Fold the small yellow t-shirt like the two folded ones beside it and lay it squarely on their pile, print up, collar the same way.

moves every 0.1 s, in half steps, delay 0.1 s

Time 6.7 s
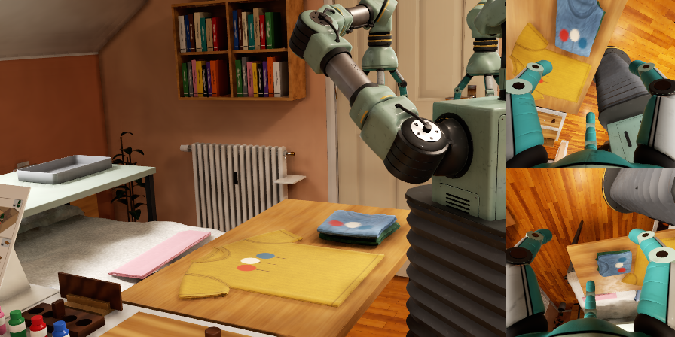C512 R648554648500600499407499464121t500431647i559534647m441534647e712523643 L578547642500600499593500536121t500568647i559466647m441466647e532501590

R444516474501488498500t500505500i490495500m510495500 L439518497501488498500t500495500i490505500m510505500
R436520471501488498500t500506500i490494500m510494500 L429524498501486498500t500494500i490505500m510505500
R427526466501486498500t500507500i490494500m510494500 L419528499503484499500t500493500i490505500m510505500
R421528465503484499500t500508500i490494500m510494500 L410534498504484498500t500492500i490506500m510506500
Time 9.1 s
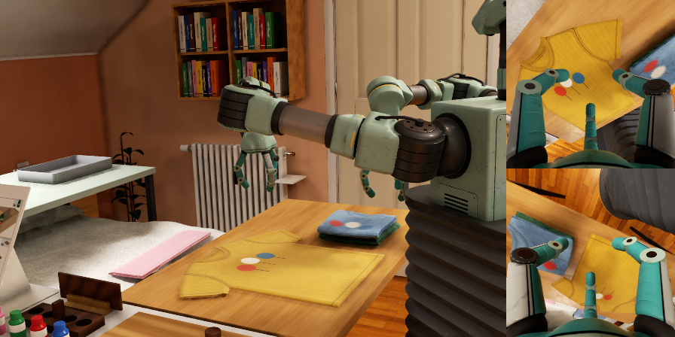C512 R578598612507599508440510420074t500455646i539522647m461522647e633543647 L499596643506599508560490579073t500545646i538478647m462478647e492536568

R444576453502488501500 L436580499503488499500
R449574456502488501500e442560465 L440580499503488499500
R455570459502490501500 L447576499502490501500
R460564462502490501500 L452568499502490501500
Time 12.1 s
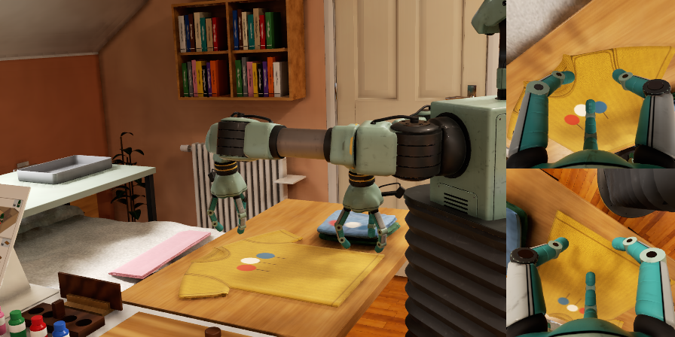C512 R561623598506599511451512414074t500455646i539522647m461522647e613561634 L480623644506599510549488586060t500545646i530483649m470483649e490552569

Li491505500m509505500
Li491505499m509505499
Li491506499m509506499
Li490506498m510506498
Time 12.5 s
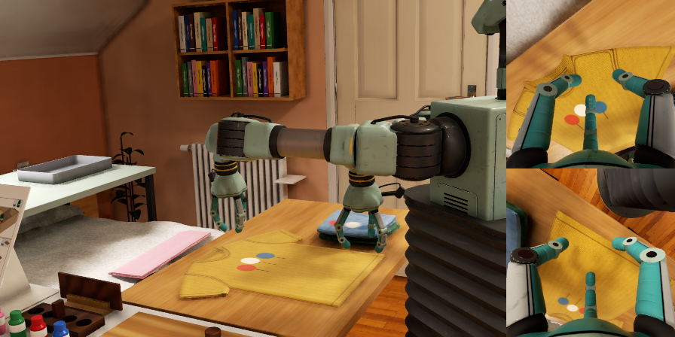C512 R561623598506599511451512414074t500455646i539522647m461522647e613561634 L480623644506599510549488586045t500545647i520488649m480488649e490552569

Li491505498m509505498
Li494503498m506503498
hold
hold
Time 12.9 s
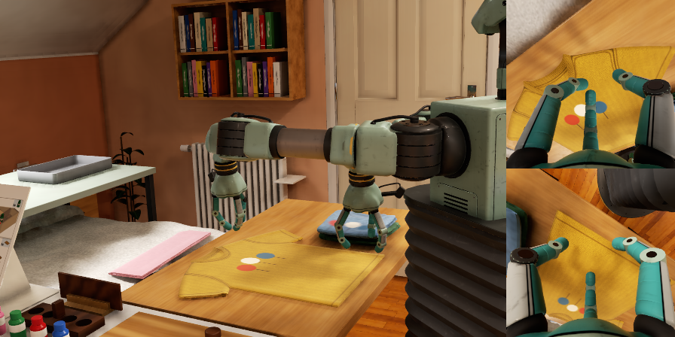C512 R561623598506599511451512414074t500455646i539522647m461522647e613561634 L480623644506599510549488586030t500545647i510494647m490494647e490552569

Ri491495501m509495501
Ri494497502m506497502
Ri494497502m506497502
Ri494497502m506497502
Ri493496501m507496501
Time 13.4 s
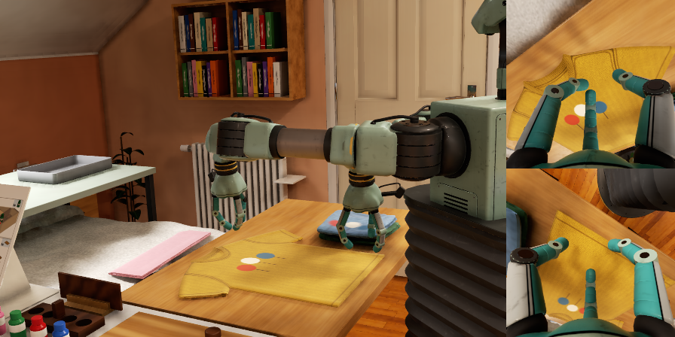C512 R561623598506599511451512414063t500455646i532519649m468519649e613561634 L480623644506599510549488586030t500545647i510494647m490494647e490552569

Ri492495500m508495500
Ri491494499m509494499
Ri491494499m509494499
Ri491495499m509495499
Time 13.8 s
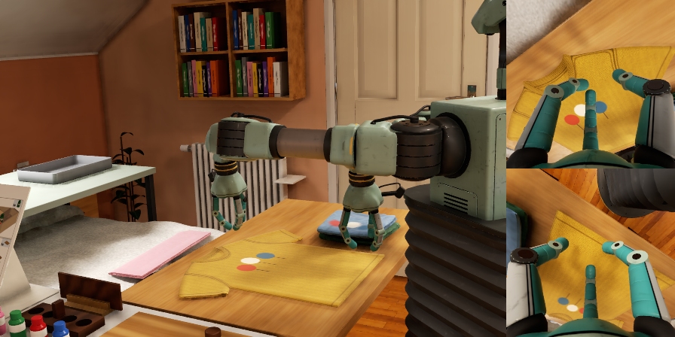C512 R561623598506599511451512414050t500455646i524513649m476513649e613561634 L480623644506599510549488586030t500545647i510494647m490494647e490552569

Ri490495498m510495498
Ri491495498m509495498
Ri493496498m507496498
hold
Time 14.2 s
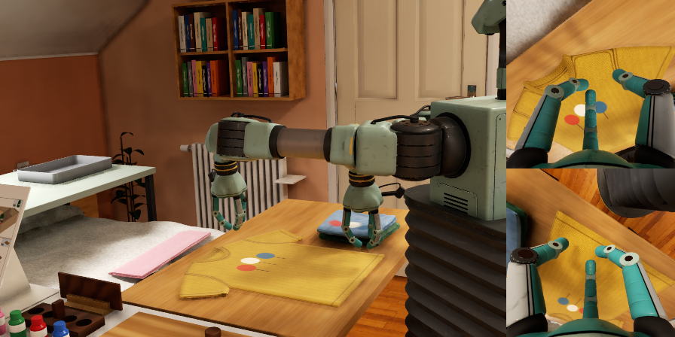C512 R561623598506599511451512414033t500455646i512507647m488507647e613561634 L480623644506599510549488586030t500545647i510494647m490494647e490552569

hold
R503502499 L502502497
R504508498497500501500 L502508497499500502500
R502518497495500504500 L500518496495500504500
R502528497492500505500 L499526497492500505500
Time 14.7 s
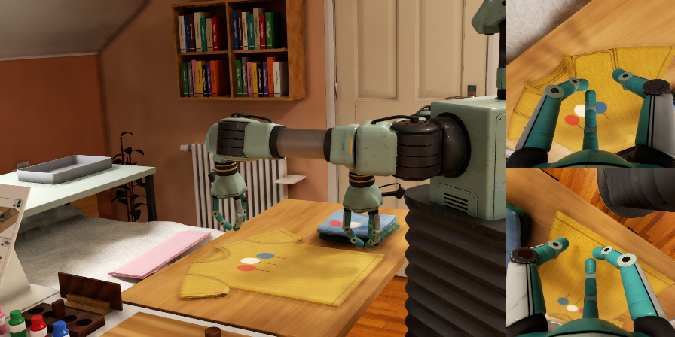C512 R561624598506599510451512413030t500455646i510506647m490506647e613563635 L480624643506599510549488586030t500545647i510494647m490494647e490553569

R502534497491500507500 L499534497491500507500
R502536497490500506500 L499536497490500506500
R502536497490500506500 L499538497490500506500
R502536497490500506500 L499536495490500506500
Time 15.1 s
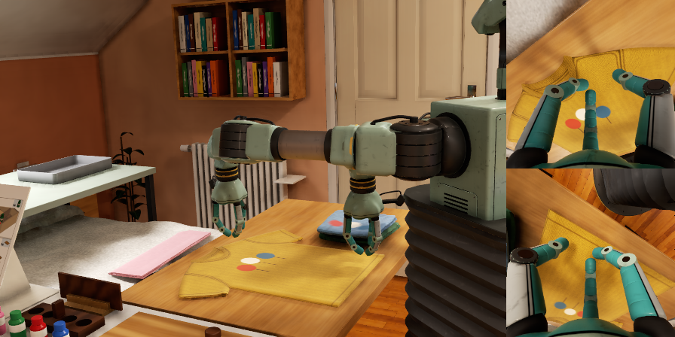C512 R560628598504600506451507413030t500455646i510506646m490506647e615567636 L479628643503600506549493587030t500545647i510494647m490494647e491555571

R502530497491500507500 L500530496492500505500
R504524498492500505500 L502520497494500506500
L502512497
hold
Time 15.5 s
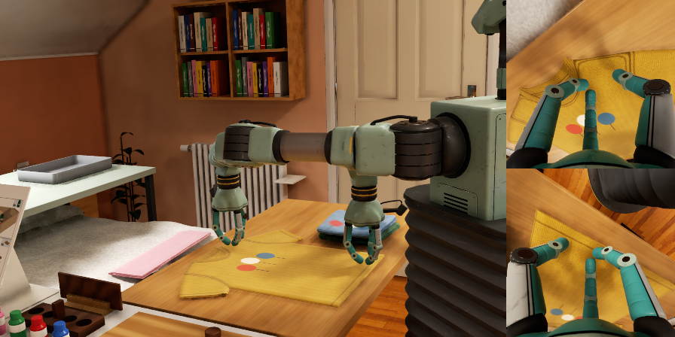C512 R560634597501600501451501413030t500455646i510506646m490506647e617573637 L478634643501600501549498587030t500545647i510494647m490494647e493557575

hold
R501498498
L503496499
hold
hold
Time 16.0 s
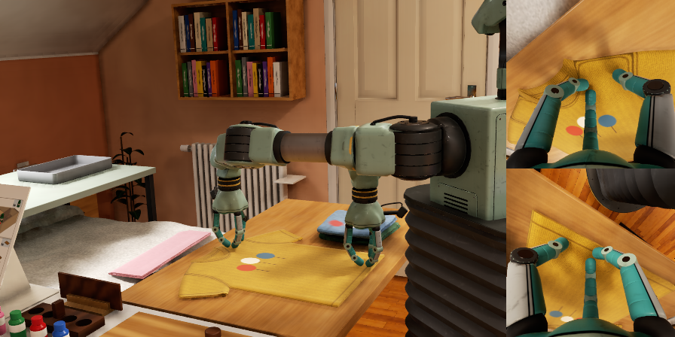C512 R560635597500600500451500413030t500455646i510506646m490506647e618574637 L478635643500600500549500587030t500545647i510494647m490494647e494557575

R503502499 L504500498
R503506499 L504504498
R503510499 L504508498
R503510499 L503508499
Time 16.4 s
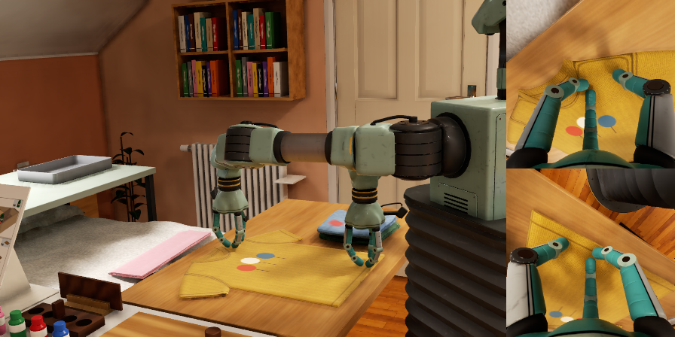C512 R560635597500600500451500413030t500455646i510506646m490506647e618574637 L479635643500600500549500587030t500545647i510494647m490494647e494558575

L503504499
hold
hold
Rt500513501
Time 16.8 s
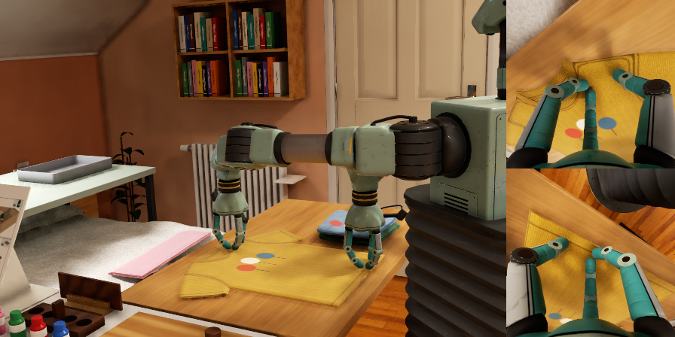C512 R560636597500600500451500413030t500455646i510506646m490506646e618575637 L479637643500600500549500587030t500545647i510494646m490494646e494558576

hold
Rt500513501
Rt500514499
hold
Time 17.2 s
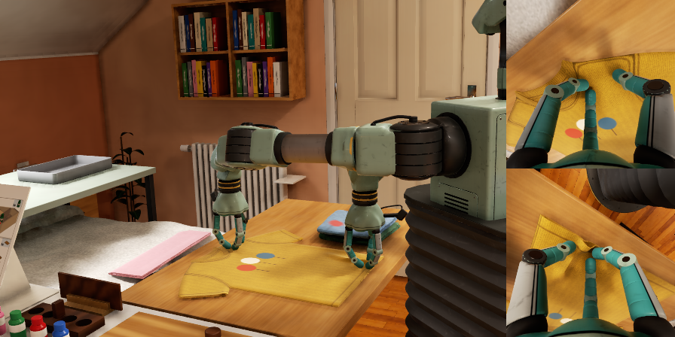C512 R560636598500600500451500413020t500469647i510506646m490506646e618575637 L479637643500600500549500587030t500545647i510494646m490494646e494558576

R502502497
hold
hold
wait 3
Rt500511500
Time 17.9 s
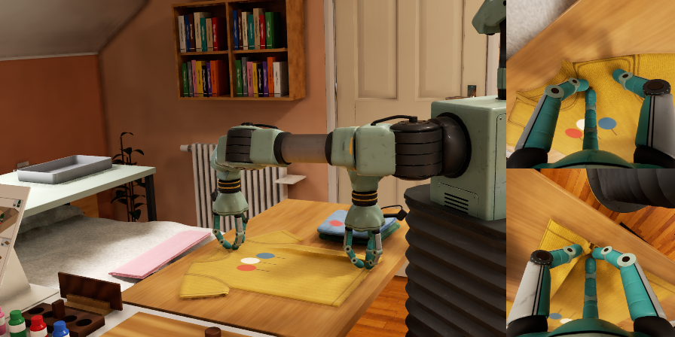C512 R560636597500600500451500413015t500477646i510505646m490505646e618575636 L479637643500600500549500587030t500545647i510494646m490494646e494559576

hold
Rt500511499
Rt500514496
Rt500513496
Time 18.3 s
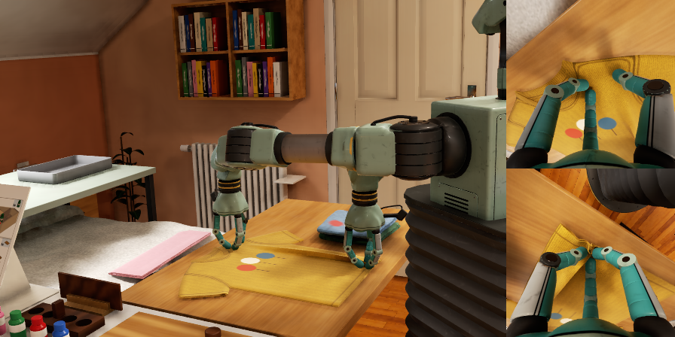C512 R560636597500600500451500413008t500487646i510506646m490506646e618575636 L479637643500600500549500587030t500545647i510494646m490494646e494559576

hold
hold
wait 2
Lt500487501
Lt500491503
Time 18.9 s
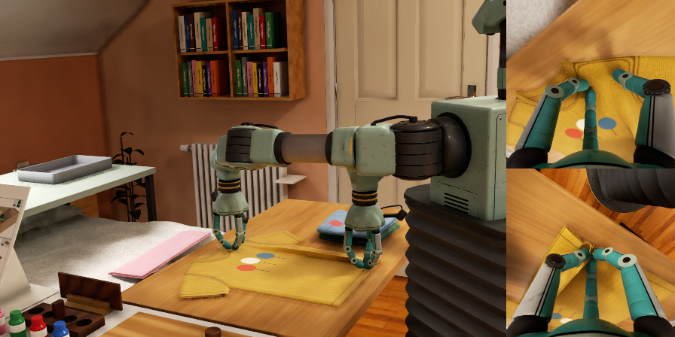C512 R560636597500600500451500413006t500492646i509508646m490507646e618575636 L479637643500600500549500587028t500543647i510494646m490494646e494558576

Lt500491503
L502500497t500489501
Lt500486499
Lt500484498
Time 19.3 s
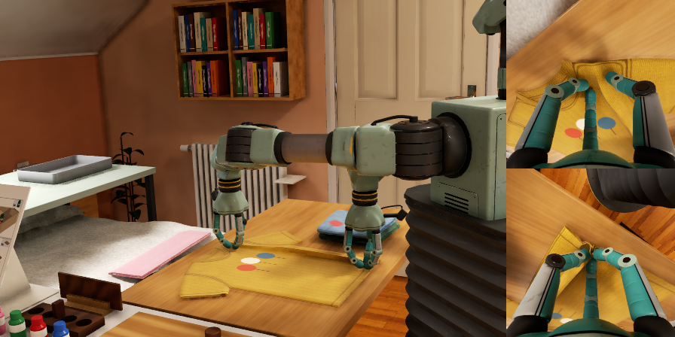C512 R560636597500600500451500413006t500492646i509508646m490508646e618575636 L479636643500600501549499587021t500532649i510494646m490494646e494558576

Lt500485497
Lt500485497
Lt500485496
Lt500486496
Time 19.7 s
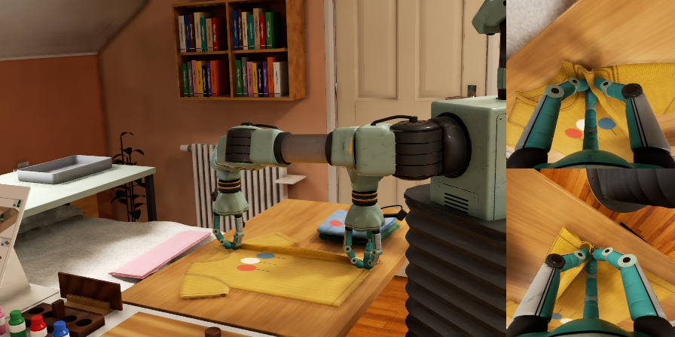C512 R560636597500600500451500413006t500492646i509508646m490508646e618575636 L479637643500600501549499587007t500512646i510494646m490494646e494559575

Lt500489496
hold
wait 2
R504494498 L502492497
R504486498 L502484497
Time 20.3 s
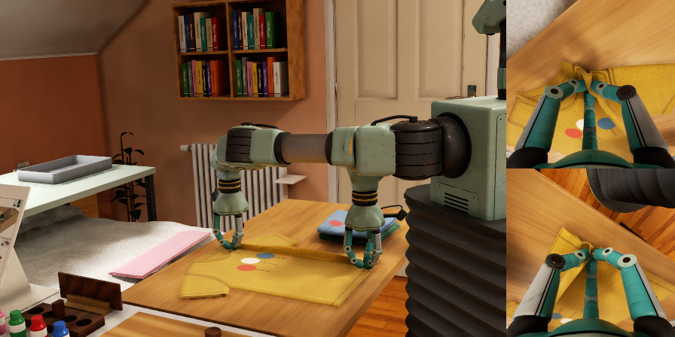C512 R560636597500600500451500413006t500492646i509508646m490508646e618575636 L479636643500600501549500587007t500508646i510492646m490492647e494558576

R504472498 L500470496
R504458498 L501456498
R504446498 L501444498
R504442498 L503442499
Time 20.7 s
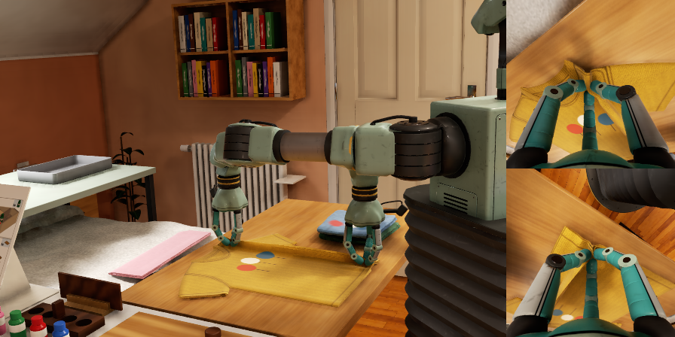C512 R560633597500600500451500413006t500493646i509508647m490508647e618573637 L478633643500600500549500587007t500508646i510491647m490491647e493557575

R504442498 L503440499
R504444498 L504444498
R503452499 L503450499
R503462499 L502462497
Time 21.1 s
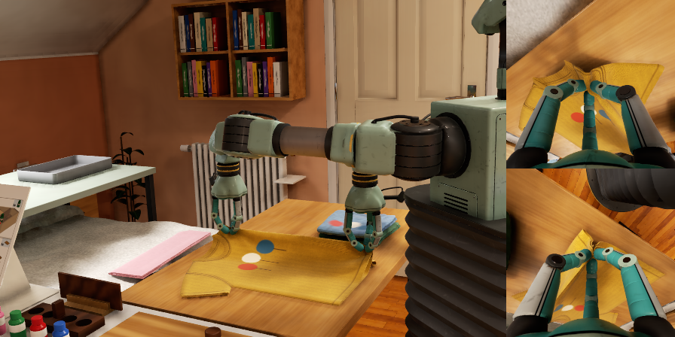C512 R561624597500600500451500413006t500493646i509508647m490508647e617567638 L478624643500600501549500587007t500508646i510491647m490491647e493552574

R503476499 L503474499
L504486498
hold
hold
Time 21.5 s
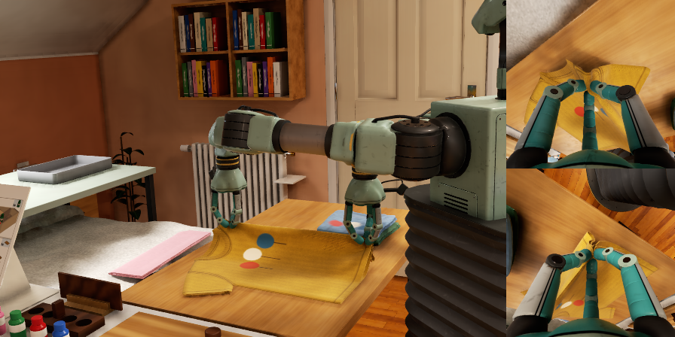C512 R561621597500600500451500413006t500493646i509508647m490508647e617564638 L478621643500600500549500587007t500508646i510491647m490491647e493549574

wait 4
R504496498 L501494498
R503492499 L502492497500498500500
R503486499 L502484497
R503480499502498501500 L502478497
R503472499 L502470497503498499500
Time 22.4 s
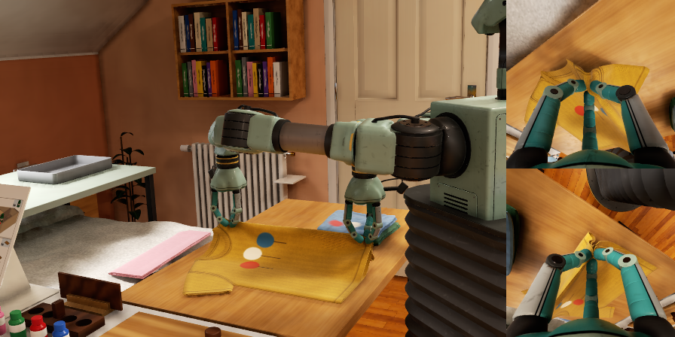C512 R560620597500600500451500413006t500493646i509508647m490508647e617564638 L478620643500600500549500587007t500508646i510491647m490491647e493549574

R505466499503498499500 L502464497
R504456500503498499500 L501456494503496499500
R505450503503496499500 L501448494
R505442503503496499500 L500440493503496499500
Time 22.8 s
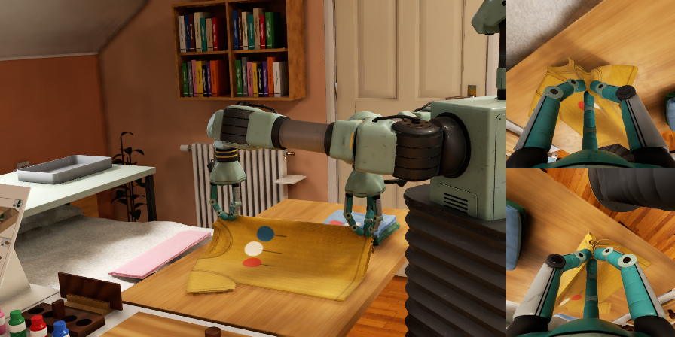C512 R561614598500600501452501412006t500493646i509508647m490508647e617558638 L478614642500600502547498588007t500508646i510491647m490491647e492546572

R508436507502494497500 L501436494501496498500
R509428508504494498500 L500428493504494498500
R510422511504494498500 L501422491504492498500
R512418514504492498500 L500418488505490499500
